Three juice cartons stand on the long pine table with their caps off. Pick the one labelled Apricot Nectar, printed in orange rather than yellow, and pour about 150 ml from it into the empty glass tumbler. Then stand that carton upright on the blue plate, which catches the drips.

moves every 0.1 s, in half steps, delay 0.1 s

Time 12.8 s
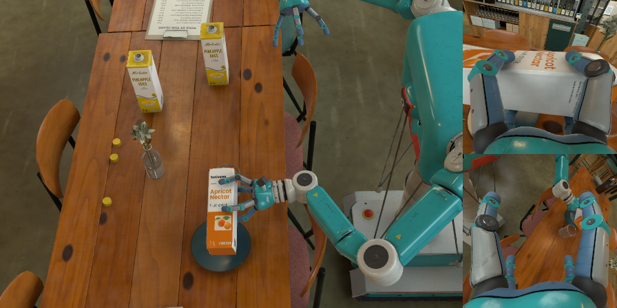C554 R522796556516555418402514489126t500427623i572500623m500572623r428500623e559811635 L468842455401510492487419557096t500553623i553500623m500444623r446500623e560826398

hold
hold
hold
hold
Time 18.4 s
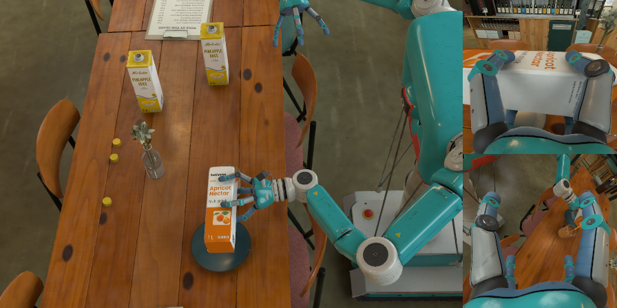C554 R522796556516555418402514489126t500427623i572500623m500572623r428500623e559811635 L467839454401507491489428568096t500553623i553500623m500444623r445500623e559823398

hold
hold
hold
hold
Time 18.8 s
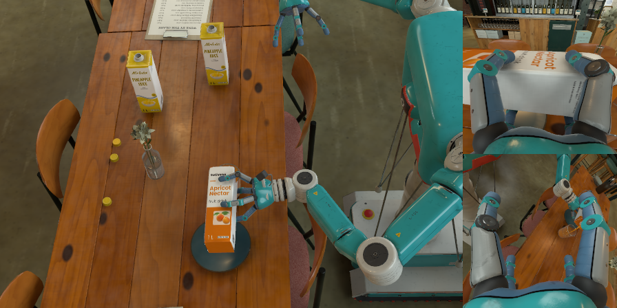C554 R522796556516555418402514489126t500427623i572500623m500572623r428500623e559811635 L467839454401507491489428568096t500553623i553500623m500444623r445500623e559823398

hold
hold
hold
hold
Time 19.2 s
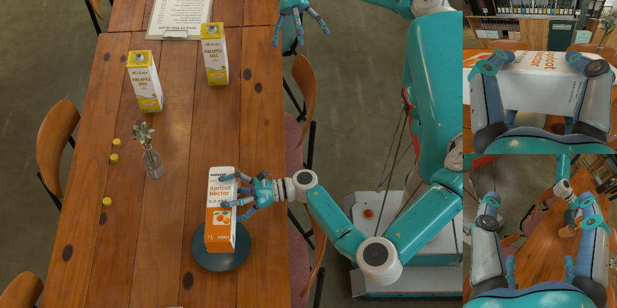C554 R522796556516555418402514489126t500427623i572500623m500572623r428500623e559811635 L467839454401507491489428568096t500553623i553500623m500444623r445500623e559823398

hold
hold
hold
hold
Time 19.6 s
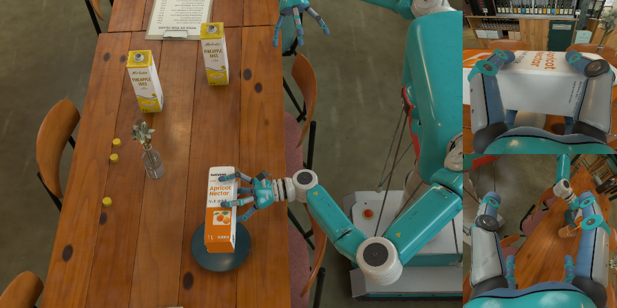C554 R522796556516555418402514489126t500427623i572500623m500572623r428500623e559811635 L468839454401507491489428568096t500553623i553500623m500444623r445500623e559823398

hold
hold
hold
hold
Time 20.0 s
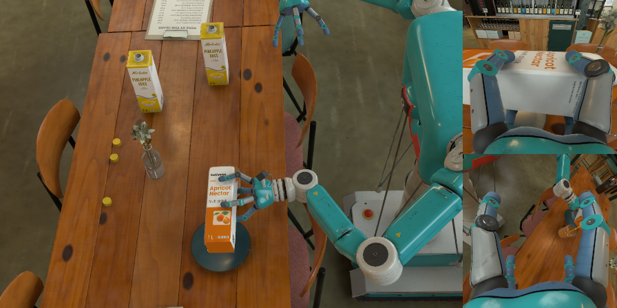C554 R522796556516555418402514489126t500427623i572500623m500572623r428500623e559811635 L467839454401507491489428568096t500553623i553500623m500444623r445500623e559823398

hold
hold
L504496502506500501500
L506502505516498500500
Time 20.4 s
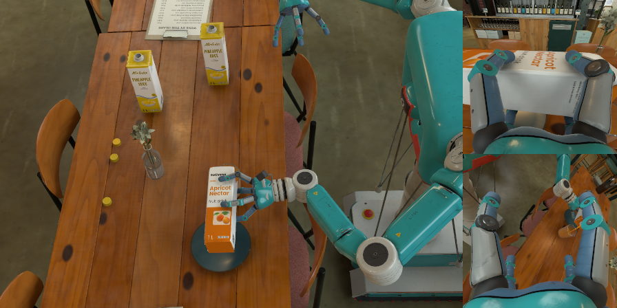C554 R522796556516555418402514489126t500427623i572500623m500572623r428500623e559811635 L468839454401508492489426567096t500553623i553500623m500444623r446500623e559824398

L505506507526498499500
L505506507532498499500
L505506507534498500500
L505500509534498502500
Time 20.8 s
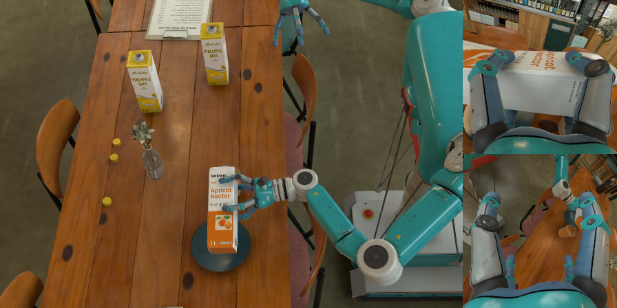C554 R522796556516555418402514489126t500427623i572500623m500572623r428500623e559811635 L468842456401511492486413547096t500553623i553500623m500444623r446500623e560828399

L505490509534498502500
L505480511534498500500
L505470511534498500500
L505462511534498502500
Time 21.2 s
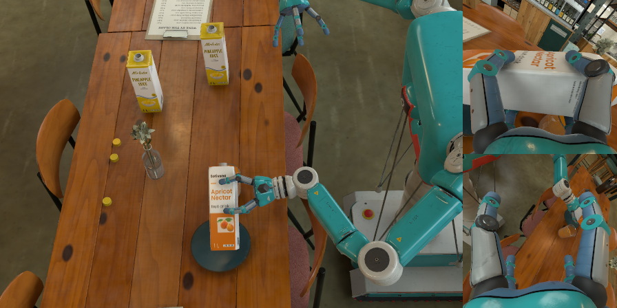C554 R522796556516555418402514489126t500427623i572500623m500572623r428500623e559811635 L468840458401514493485403521096t500553623i553500623m500444623r446500623e561831400

L505458507534498502500
L504460504534498502500
L502462500534500502500
L502464498534500502500
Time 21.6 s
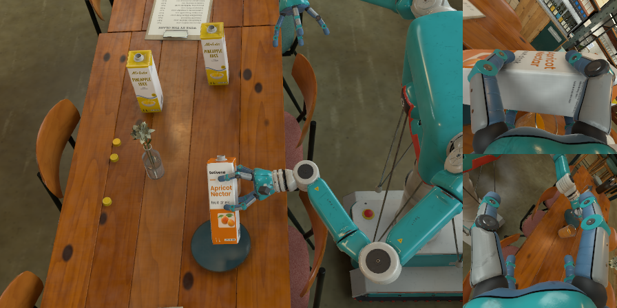C554 R522796556516555418402514489126t500427623i572500623m500572623r428500623e559811635 L468833459401515496485401493096t500553623i553500623m500444623r446500623e561832400

L503468492532498501500
L503470490534498502500
L501472488534500502500
L502472484534500502500
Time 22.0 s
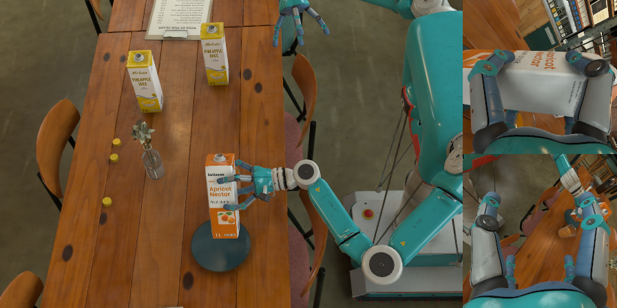C554 R522796556516555418402514489126t500427623i572500623m500572623r428500623e559811635 L468828457401516500486407467096t500553623i553500623m500444623r446500623e562834399

L499472476534498502500
L495472469536498502500
L493474457536498502500
L488478444534498502500
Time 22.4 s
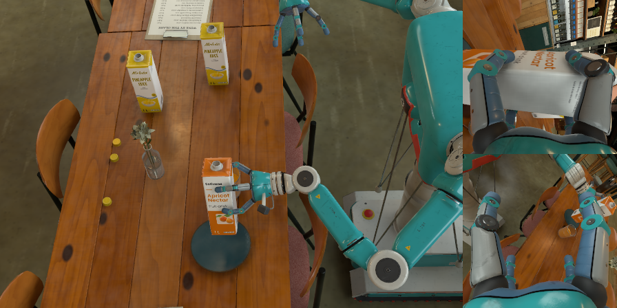C554 R522796556516555418402514489126t500427623i572500623m500572623r428500623e559811635 L467823450401515502487420442096t500553623i553500623m500444623r446500623e566835397

L485502434528498501500
L485526432518498502500
L491542453508498501500
L498538480
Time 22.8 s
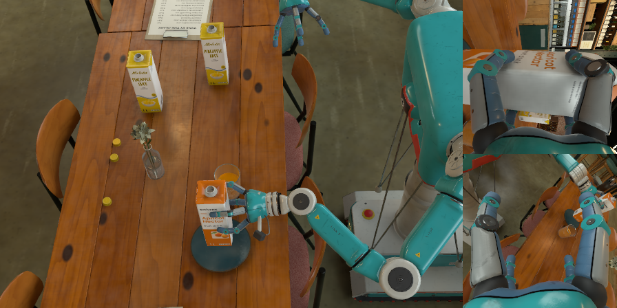C554 R522796556516555418402514489126t500427623i572500623m500572623r428500623e559811635 L463829437401515503488429430096t500553623i553500623m500444623r446500623e572837392

L502520500500500502500
L504504502
hold
L504492500502500500500
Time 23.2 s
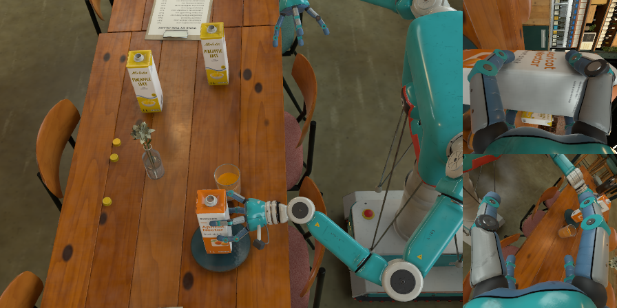C554 R522796556516555418402514489126t500427623i572500623m500572623r428500623e559811635 L463832437401514503488429430096t500553623i553500623m500444623r446500623e573839393

hold
hold
L504502500
L504514500
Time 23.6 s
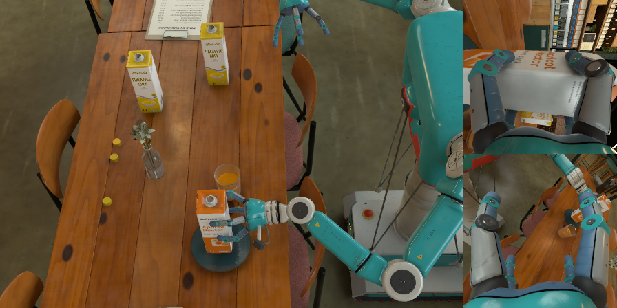C554 R522796556516555418401514489126t500427623i572500623m500572623r428500623e559811635 L463833437401514503488430430096t500553623i553500623m500444623r446500623e573840393

L502522502
L502520500
L504514500
L504506500
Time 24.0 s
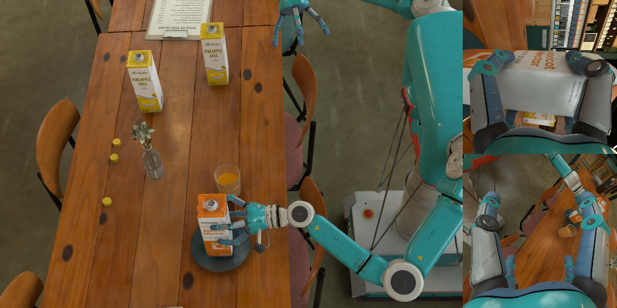C554 R522796556516555418402514489126t500427623i572500623m500572623r428500623e559811635 L463839437401514503488430430096t500553623i553500623m500444623r446500623e574843394

hold
hold
L502496500t500476497i465500494m500535495r536500494
Lt500492500i488500500m500512500r513500500
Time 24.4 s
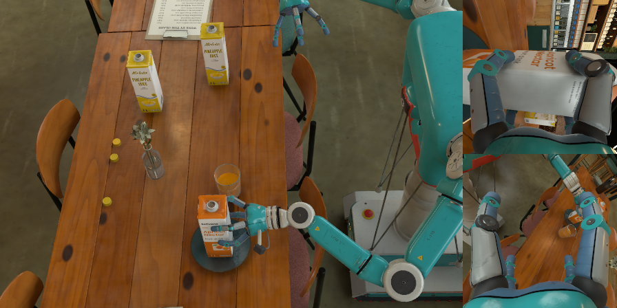C554 R522796556516555418401514489126t500427623i572500623m500572623r428500623e559811635 L463839437401514503488430430096t500554623i553500623m500444623r446500623e574843394

Lt500501500i501500500m500499500r499500500
Lt500502500i502500500m500498500r498500500
Lt500503500i502500500m500497500r497500500
Lt500504500i503500500m500497500r497500500
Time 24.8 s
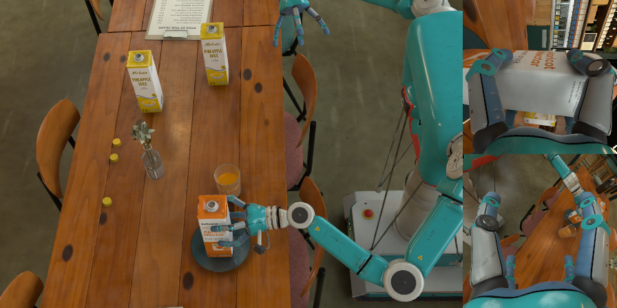C554 R522796556516555418401514489126t500427623i572500623m500572623r428500623e559811635 L463839437401514503488430430103t500557623i556500623m500441623r442500623e574843394

Lt500513500i512500500m500488500r488500500
Li513500500m500489500r487500500
Lt500507500i509500500m500494500r493500500
Li502500500m500502500
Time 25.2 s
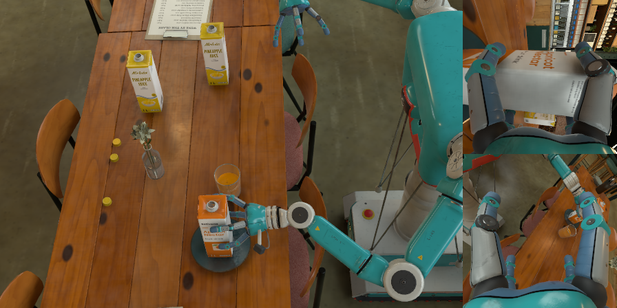C554 R522796556516555418401514489126t500427623i572500623m500572623r428500623e559811635 L463839437401514503488430430126t500569623i569500623m500430623r430500623e574843395

L506498499t500501500i501500500m500501500r500500501
L520494500t500504500i504500500m500496500r496500500
L536490500500500498500m500495500
L555482498500500496500
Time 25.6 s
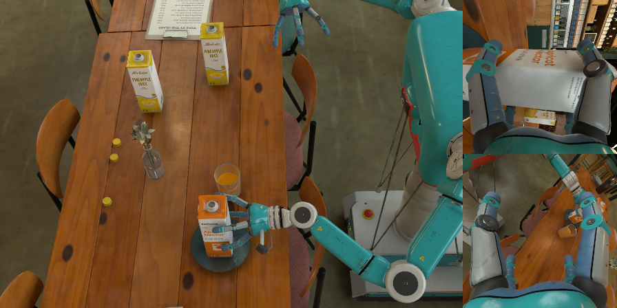C554 R522796556516555418402514489126t500427623i572500623m500572623r428500623e559811635 L467838437401514503488430430126t500572623i572500623m500428623r428500623e577843393

L571476498501500494500
L581464497499500488500
L583454497500500484500
L575450498500500482500
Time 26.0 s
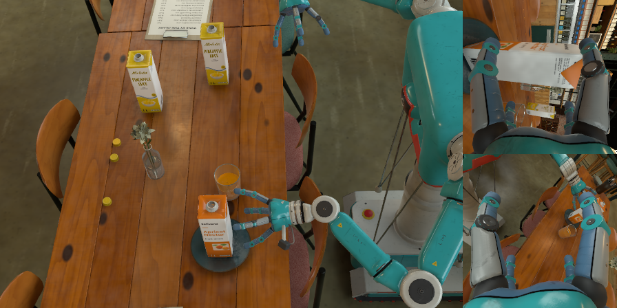C554 R522796556516555418402514489126t500427623i572500623m500572623r428500623e559811635 L483832436403522503482431430126t500573623i573500623m500427623r427500623e584836384

L564452499500500482500
L548458499500500484500
L532470499499500488500e501470488
L516482500
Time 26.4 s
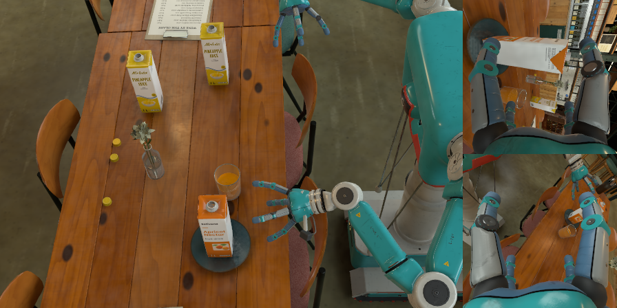C554 R522796556516555418401514489126t500427623i572500623m500572623r428500623e559811635 L494825436406534503474434430126t500573623i573500623m500427623r427500623e586826379

hold
L502494500
hold
hold
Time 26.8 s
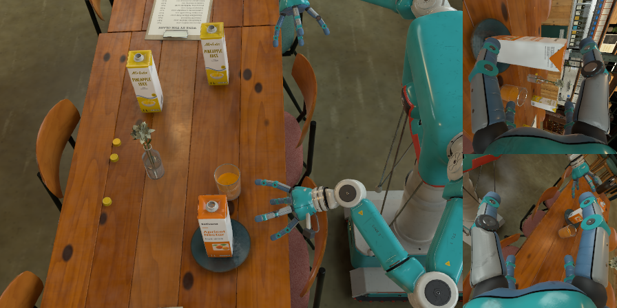C554 R522796556516555418401514489126t500427623i572500623m500572623r428500623e559811635 L494824436406534503474434430126t500573623i573500623m500427623r427500623e586826378

hold
hold
hold
hold
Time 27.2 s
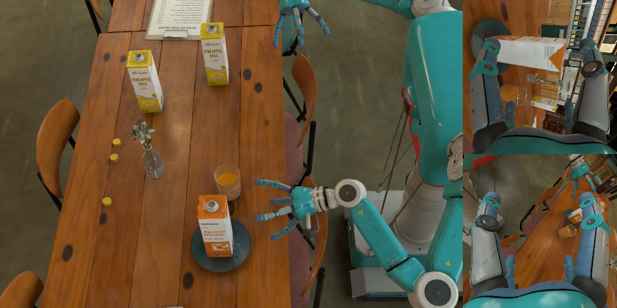C554 R522796556516555418401514489126t500427623i572500623m500572623r428500623e559811635 L494824436406534503474434430126t500573623i573500623m500427623r427500623e586826378

hold
hold
hold
hold
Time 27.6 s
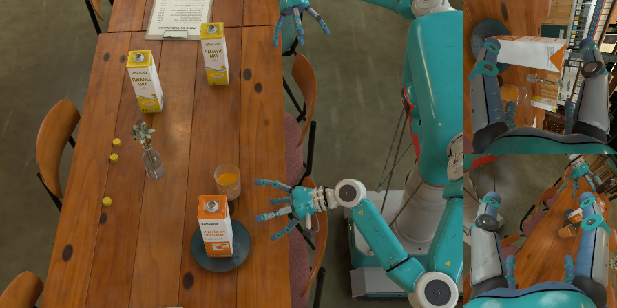C554 R522796556516555418401514489126t500427623i572500623m500572623r428500623e559811635 L494824436406534503474434430126t500573623i573500623m500427623r427500623e586826378

hold
hold
hold
hold
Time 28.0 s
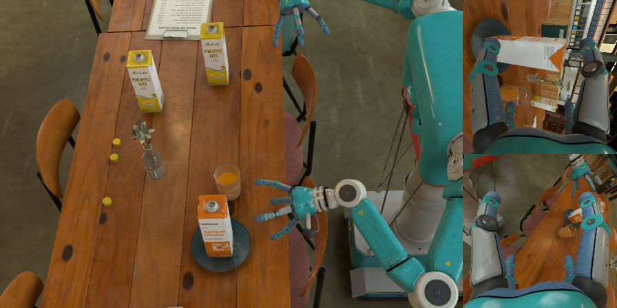C554 R522796556516555418401514489126t500427623i572500623m500572623r428500623e559811635 L494824436406534503474434430126t500573623i573500623m500427623r427500623e586826378

done
